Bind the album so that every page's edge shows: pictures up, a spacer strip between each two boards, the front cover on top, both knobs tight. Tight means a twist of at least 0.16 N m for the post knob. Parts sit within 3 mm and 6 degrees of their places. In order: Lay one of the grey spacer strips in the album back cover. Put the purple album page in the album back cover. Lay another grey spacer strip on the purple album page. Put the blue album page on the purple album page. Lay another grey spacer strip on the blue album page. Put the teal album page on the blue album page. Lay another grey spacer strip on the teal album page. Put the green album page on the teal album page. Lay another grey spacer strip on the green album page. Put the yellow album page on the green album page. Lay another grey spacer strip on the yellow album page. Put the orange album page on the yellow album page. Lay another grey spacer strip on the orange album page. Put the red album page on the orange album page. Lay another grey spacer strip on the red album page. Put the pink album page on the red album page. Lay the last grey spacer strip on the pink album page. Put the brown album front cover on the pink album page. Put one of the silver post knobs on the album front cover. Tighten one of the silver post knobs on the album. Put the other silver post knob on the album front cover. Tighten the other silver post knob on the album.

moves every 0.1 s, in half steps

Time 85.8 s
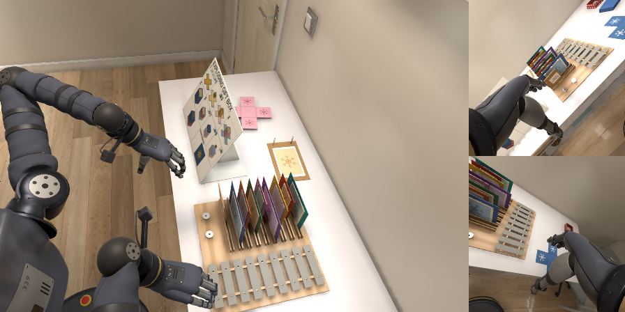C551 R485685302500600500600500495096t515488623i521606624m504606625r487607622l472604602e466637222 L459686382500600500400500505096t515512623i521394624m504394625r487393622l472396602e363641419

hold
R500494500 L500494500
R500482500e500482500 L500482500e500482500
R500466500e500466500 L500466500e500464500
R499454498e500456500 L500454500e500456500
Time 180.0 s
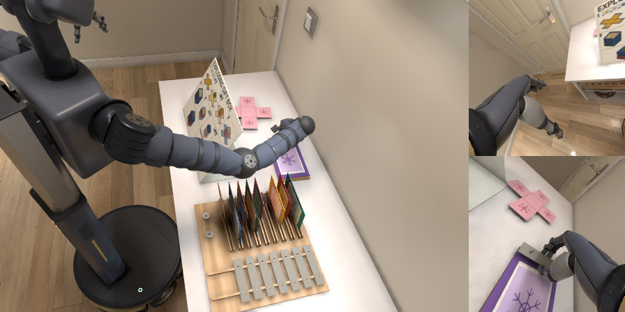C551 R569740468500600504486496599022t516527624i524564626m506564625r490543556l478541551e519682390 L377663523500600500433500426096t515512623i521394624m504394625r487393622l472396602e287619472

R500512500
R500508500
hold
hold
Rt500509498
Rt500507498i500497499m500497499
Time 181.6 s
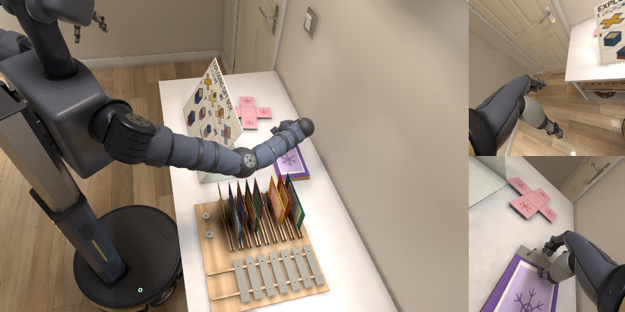C551 R569742468500600504486496599034t516522624i524571626m506570625r490541561l478539555e518683391 L377663523500600500433500426096t515512623i521394624m504394625r487393622l472396602e287619472

R500494500r500499505l500501503
R500488500t499500500r500499503l500501503
R500478500r500500502l501500502
R499468498r500500501
R501460498l501500501
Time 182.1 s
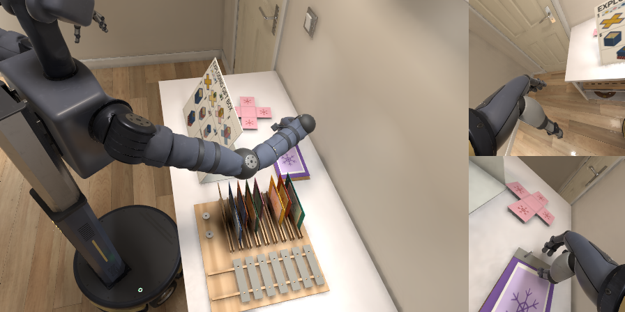C551 R569736468500600504486496599034t515522624i524571626m506570625r490540566l479539559e519682389 L377663523500600500433500426096t515512623i521394624m504394625r487393622l472396602e287619472

R502456499l500500501
R500460500
R500466500
R500474500
R500482500
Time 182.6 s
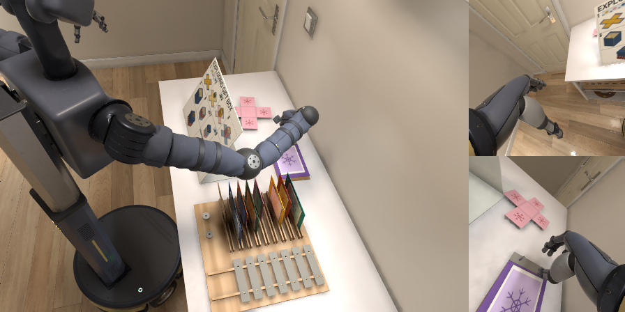C551 R569727468500600504486496599034t515522624i524571626m506570625r490540566l479539560e521679386 L377663523500600500433500426096t515512623i521394624m504394625r487393622l472396602e287619472

hold
hold
hold
R501496496
R501492489
R503484476502502499500
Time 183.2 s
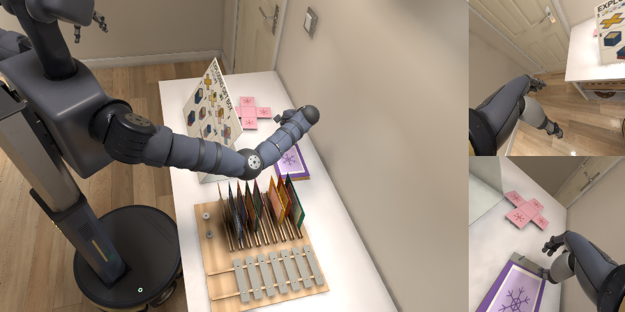C551 R569726467500600504486496599034t515522624i524571626m506570625r490540566l479539560e521678385 L377663523500600500433500426096t515512623i521394624m504394625r487393622l472396602e287619472

R504476463506504498500
R506464450508504498500
R505456440508506498500
R507448431508508498500
R505446425510508497500
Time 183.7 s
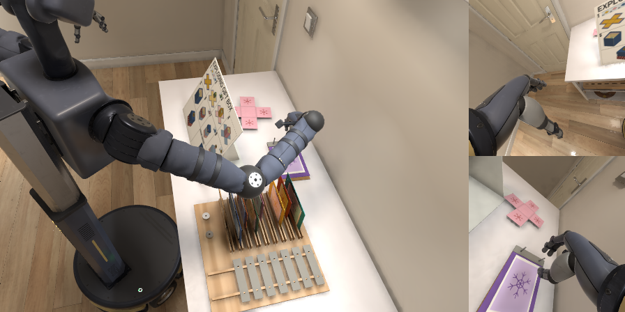C551 R571716454503599510491490599034t515522624i524571626m506570625r490540566l479539560e522677367 L377663523500600500433500426096t515512623i521394624m504394625r487393622l472396602e287619472

R502448422513508496500
R499450421515512495500e479482400
R497452420520514496500
R494456423522516496500
R491464434519514494500
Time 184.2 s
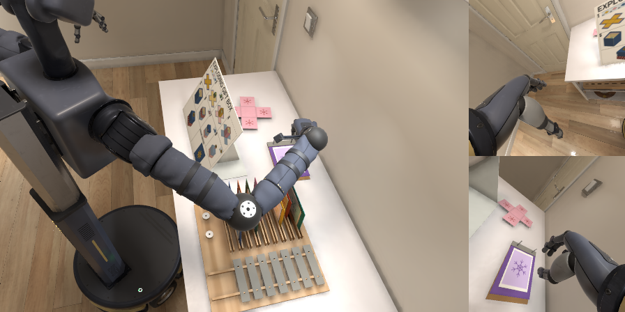C551 R570703434510596525501475597034t515522624i524571626m506571625r490540566l479539560e516670339 L377663523500600500433500426096t515512623i521394624m504394625r487393622l472396602e287619472

R490470447517512495500e474424420
R493474454515510495500e481394435
R491476463514508498500
R491482471510506499500e492374481 Le500500500
R495488475508506498500
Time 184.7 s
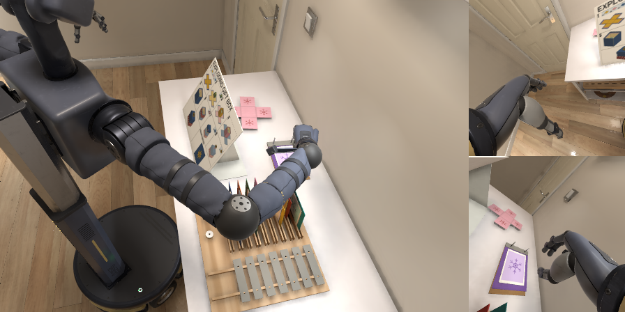C551 R568696423516592536508462592034t515522624i524571626m506571625r490540566l479539560e511641325 L377663523500600500433500426096t515512623i521394624m504394625r487393622l472396602e287619472

R500488473508508498500
R498490471508508500500
R496488472508506500500
R496484464510508497500e476468482
R491476448515512495500e462462470 L500500500
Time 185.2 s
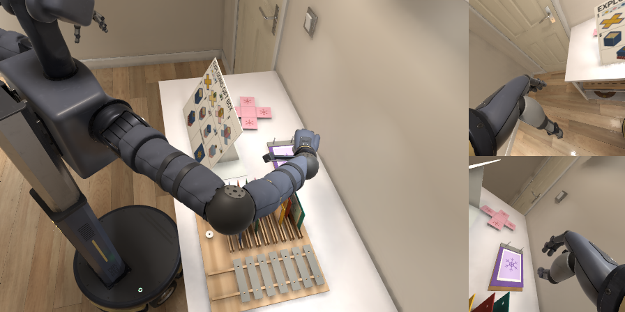C551 R568692415521588542514455588034t515522624i524571626m506571625r490540566l479539560e506630321 L377663523500600500433500426096t515512623i521394624m504394625r487393622l472396602e287619472

R488468431521516494500
R487460422525518493500
R487464420523518493500
R489466426521516494500
R489470436521514494500
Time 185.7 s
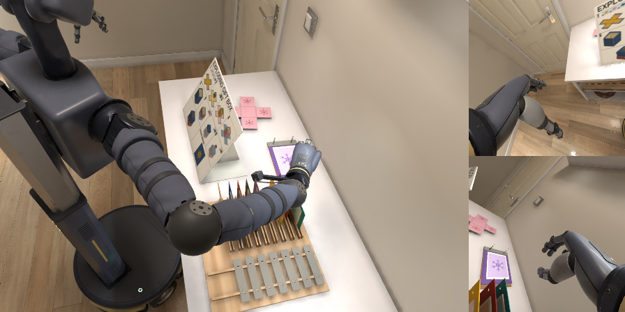C551 R565682396535576554523437574034t515522624i524571626m506571625r490540566l479539560e489625308 L377663523500600500433500426096t515512623i521394624m504394625r487393622l472396602e287619472

R491476448517512495500
R492482459513510496500
R494486473508506498500
R497492484504504499500
hold
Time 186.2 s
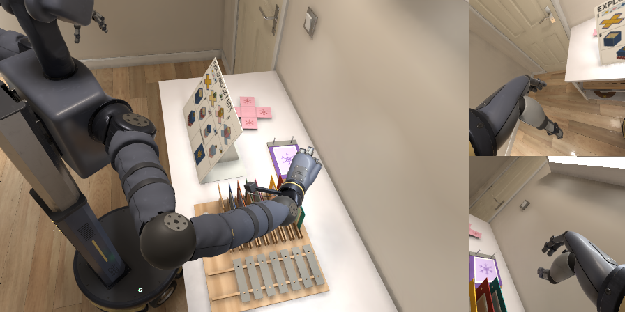C551 R563677386542569559526429565034t515522624i524571626m506571625r490540566l479539560e480626303 L377663523500600500433500426096t515512623i521394624m504394625r487393622l472396602e287619472

R500498500
hold
hold
hold
R502500501
R506498505
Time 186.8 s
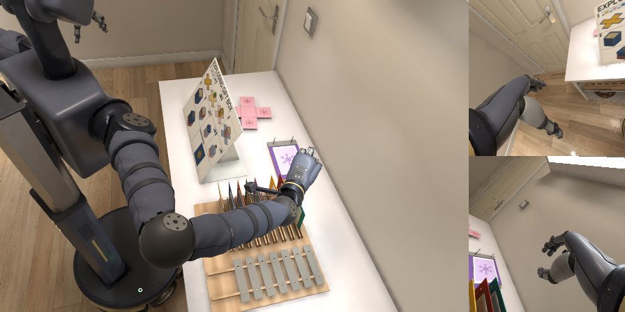C551 R564677386542569559526428565034t515522624i524571626m506571625r490540566l479539560e480626303 L377663523500600500433500426096t515512623i521394624m504394625r487393622l472396602e287619472

R511496509499500498500e511494507
R517494514497502497500
R520492519
R524488524497502497500e522496512
R527488529495504497500
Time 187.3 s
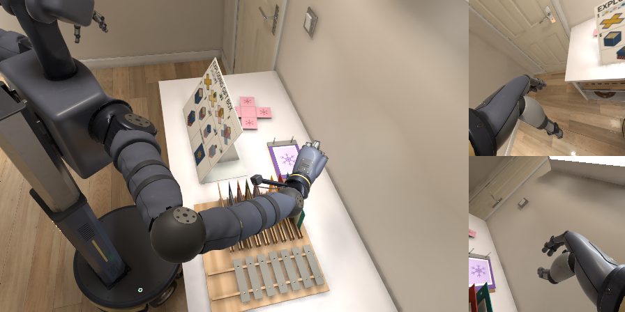C551 R569674391544569557526429566034t515522624i524571626m506571625r490540566l479539560e485625306 L377663523500600500433500426096t515512623i521394624m504394625r487393622l472396602e287619472

R532488537495506497500e530496518
R533486542495504497500
R535486546495504497500e536502523
R533486549498506499500e536506523
R532490553498506501500
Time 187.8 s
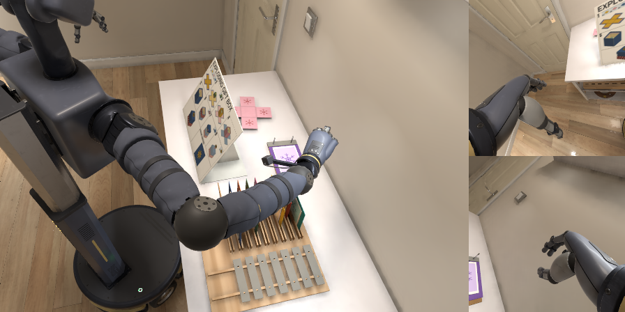C551 R578671403547571552528432567034t515522624i524571626m506571625r490540566l479539560e494625311 L377663523500600500433500426096t515512623i521394624m504394625r487393622l472396602e287619472

R531490555499508502500e539516526
R532494557499508504500
R527498557500508506500e540524530
R525500555501508510500
R522504552500508515500
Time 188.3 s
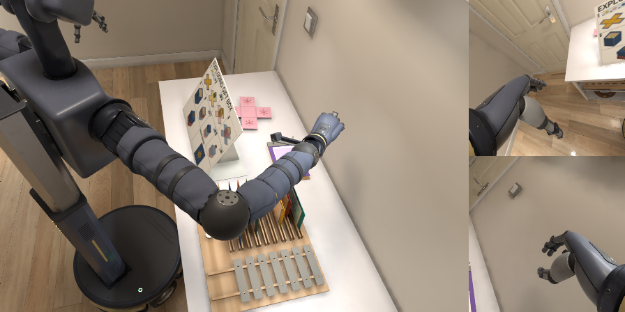C551 R585671418546575548537435566034t515522624i524571626m506571625r490540566l479539560e504631319 L377663523500600500433500426096t515512623i521394624m504394625r487393622l472396602e287619472

R518508547503508516500
R516514539503508518500
R513518531502508522500
R511522522504508526500
R506526513504508528500e511554516 Le500502500
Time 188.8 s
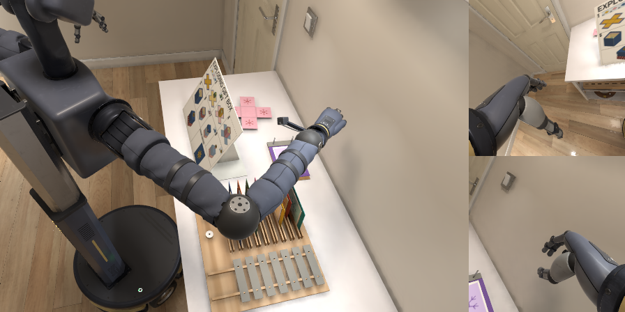C551 R588676427533582548555442561034t515522624i524571626m506571625r490540566l479539560e511644325 L377663523500600500433500426096t515512623i521394624m504394625r487393622l472396602e287619472

R502530501505508530500e505558511
R498538486506508534500e497564505
R499532475508506533500e490562501
R496534464508506533500e484560496
R491534455508504535500e479560494
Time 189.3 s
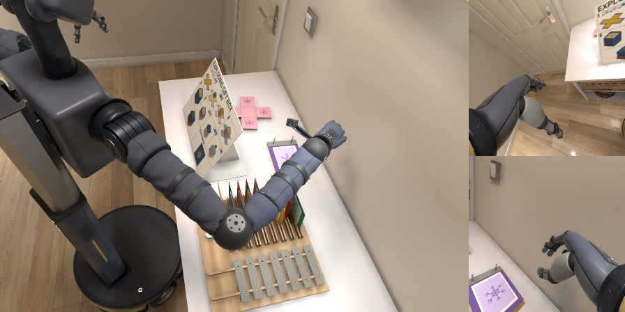C551 R587686421510585551574459554034t515522624i524571626m506571625r490540566l479539560e510660326 L377663523500600500433500426096t515512623i521394624m504394625r487393622l472396602e287619472

R488534445508504533500
R485530436509504531500
R482528426511502530500
R480524418512502528500
R479520414512502526500e458538477
